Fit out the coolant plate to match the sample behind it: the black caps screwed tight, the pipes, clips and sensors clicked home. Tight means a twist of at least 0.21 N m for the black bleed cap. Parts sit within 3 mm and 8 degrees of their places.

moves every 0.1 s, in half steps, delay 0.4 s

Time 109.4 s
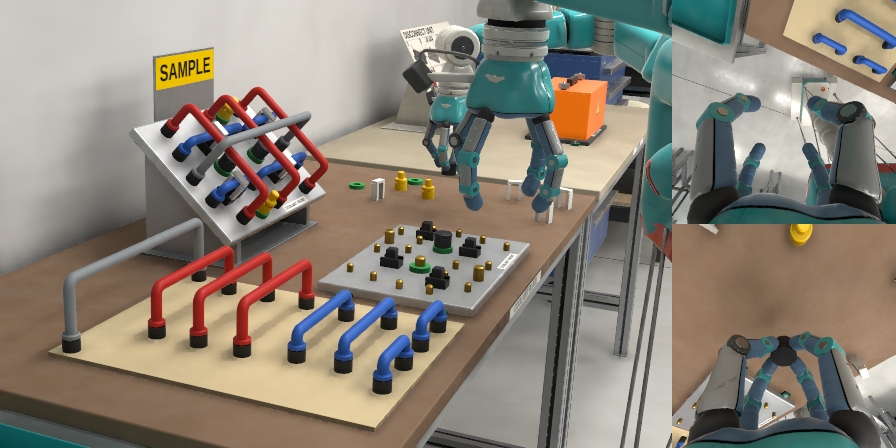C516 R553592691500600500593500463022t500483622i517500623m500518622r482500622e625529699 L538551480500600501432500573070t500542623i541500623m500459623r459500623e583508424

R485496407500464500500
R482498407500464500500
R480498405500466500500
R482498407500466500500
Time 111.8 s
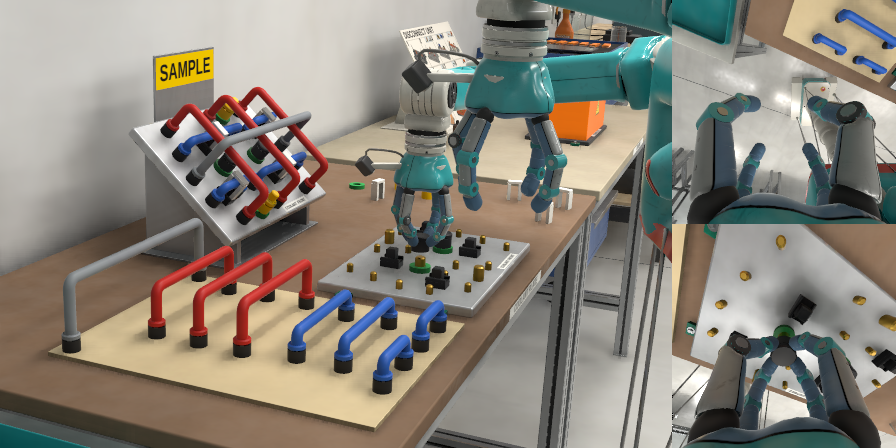C516 R533600601500600500563500578021t500483622i517500623m500518622r482500622e567551664 L538551480500600501432500573070t500542623i541500623m500459623r459500623e583508424

hold
hold
R503496500
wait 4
R503500497
R503502497
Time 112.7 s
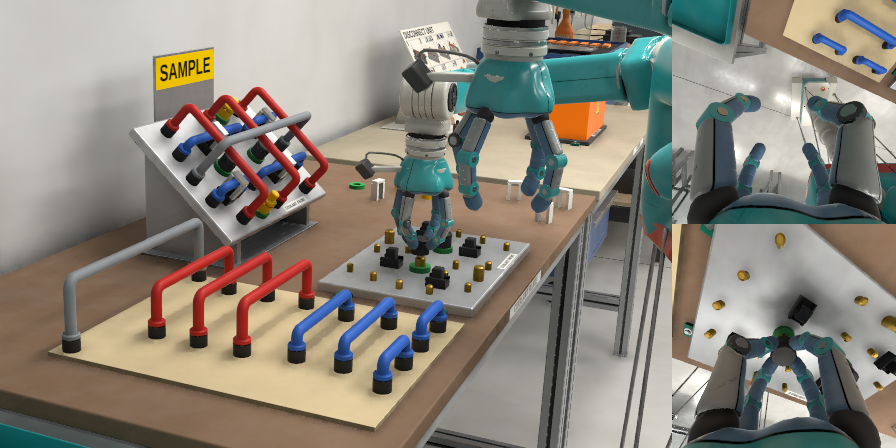C516 R533600601500600500563500578021t500483622i517500623m500518622r482500622e568551665 L538551480500600501432500573070t500542623i541500623m500459623r459500623e583508424

R503502500501498499500
R501502501
R501502499500500500500
R501502499
R503502500
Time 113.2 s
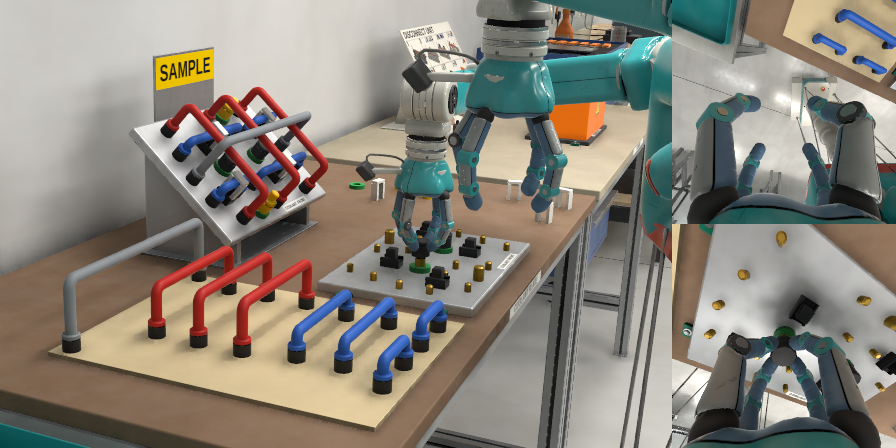C516 R533601601500600500563500578021t500483622i517500623m500518622r482500622e568552664 L538551480500600501432500573070t500542623i541500623m500459623r459500623e583508424

R503502500
hold
R501500501t500520488i469499479r530499482
R501500501
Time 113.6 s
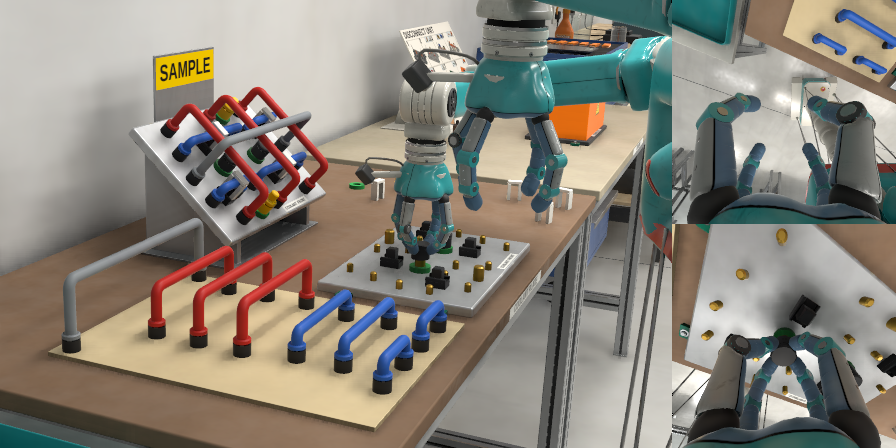C516 R533603601500600500563500578021t500483622i517500623m500518622r482500622e568552664 L538551480500600501432500573070t500542623i541500623m500459623r459500623e583508424

R501500501
R501498499i469499479r530499481
hold
hold
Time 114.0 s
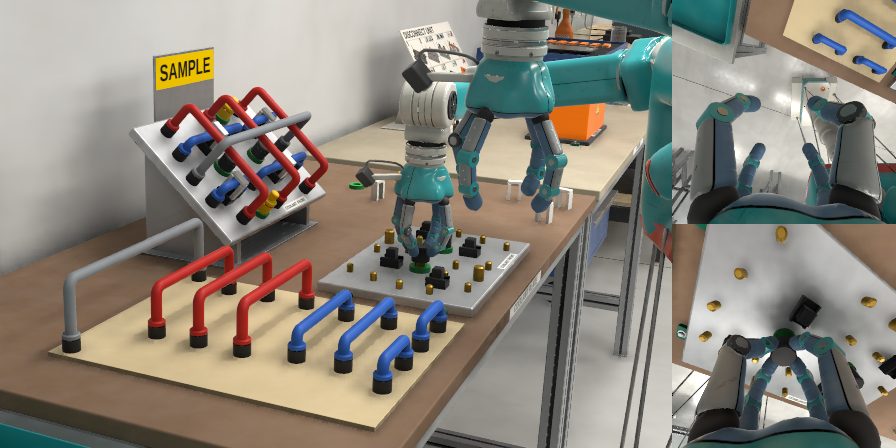C516 R533603601500600500563500578021t500483622i517500623m500518622r482500623e568553664 L538551480500600501432500573070t500542623i541500623m500459623r459500623e583508424

R501498499500508500500
R501500501500524500500
R501500501500536500500
R501502501500542500500i469499479r530499481
R501502501500542500500i469499479r530499481
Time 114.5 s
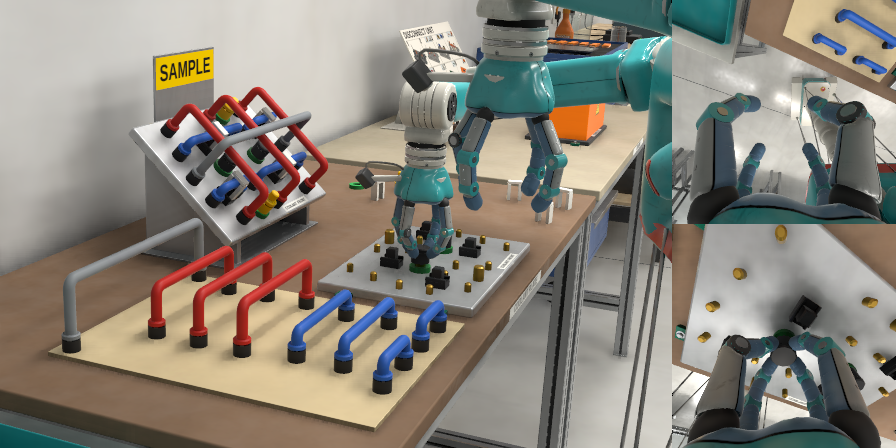C516 R533604601500600500563500578021t500483622i517500623m500518622r482500623e568553664 L538551480500600501432500573070t500542623i541500623m500459623r459500623e583508424

R501500501500540500500i469499480r530499481
R501500501500540500500i469499480r530499481
R501502501500542500500i469499479r530499480
R501502501500542500500i469499479r530499480
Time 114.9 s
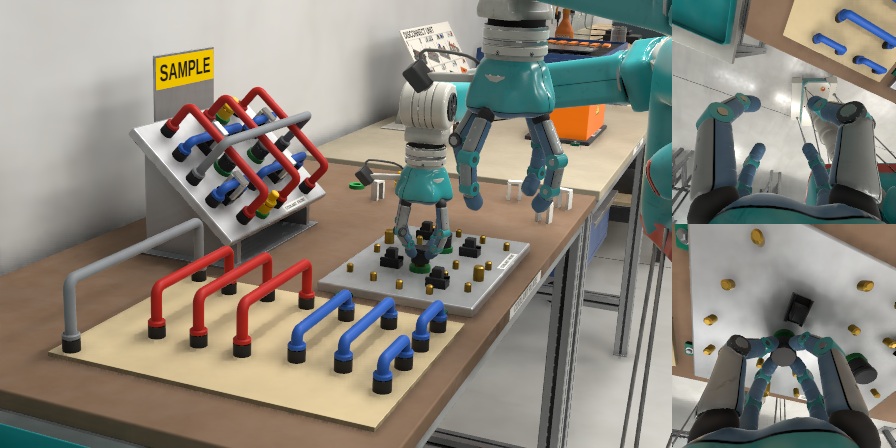C516 R533604601500600500579500562021t500483622i517500623m500518622r482500623e568554664 L538551480500600501432500573070t500542623i541500623m500459623r459500623e583508424

R501500501500542500500i470499480m499472482r530499481
R500500500501540499500i470499479m499472482r530499481
R500502500501540499500i469499480m499472482r530499481
R501500501500542500500i469499480m499472482r530499481
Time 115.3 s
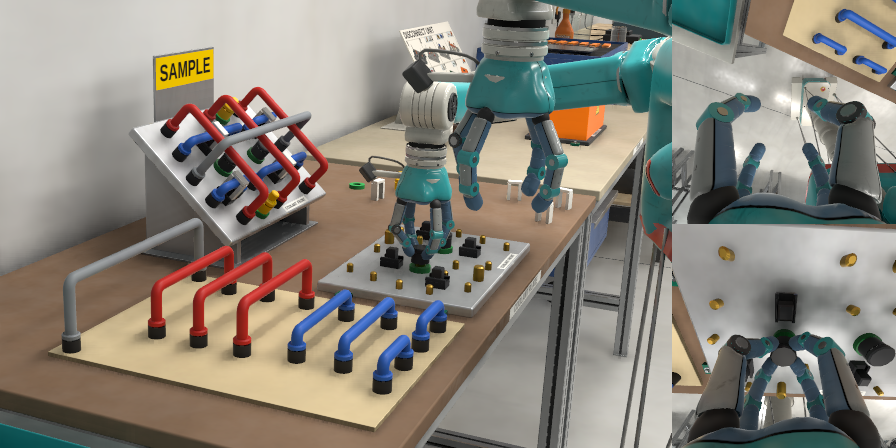C516 R533604601500600499593500536021t500483622i517500623m500518622r482500623e568555664 L538551480500600501432500573070t500542623i541500623m500459623r459500623e583508424

R501500501500542500500i469499480m499472482r530499481
R501502501500542500500i469499480m499472482r530499481
R501502501500542500500i469499480m499472482r530499481
R501500501500532500500i469499480m499472482r530499481
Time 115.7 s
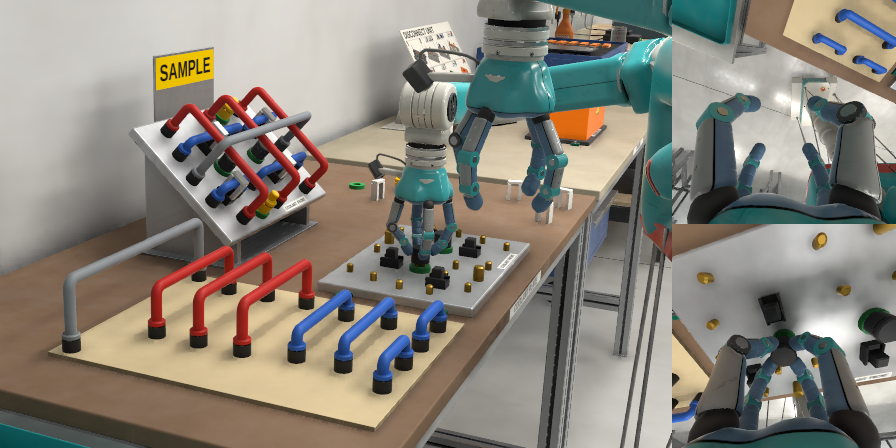C516 R533604601500600500600500503021t500483622i517500623m500518622r482500623e569556664 L538551480500600501432500573070t500542623i541500623m500459623r459500623e583508424

R500500500500516500500i469499480m499472482r530499481
Ri470499480m499472482r530499481
Ri469499480m499472482r530499481
Ri469499480m499472482r530498481
